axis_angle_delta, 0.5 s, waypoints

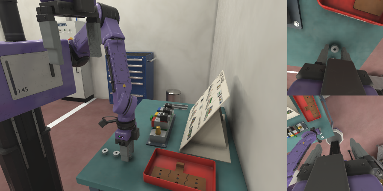R 478 -105 424, 0 0 -100, 0 -100 0, 94. L 455 85 23, 0 0 -100, 18 -98 0, 42. Base. Camera 773 -366 468, -44 82 -35, 88 47 -2

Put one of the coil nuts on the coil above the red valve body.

right position: 0.0 0.0 0.0
left position: 0.0 0.1 -0.6; rotation: 0.06 -0.99 -0.12 0.1
base: 0.0 0.0 0.0
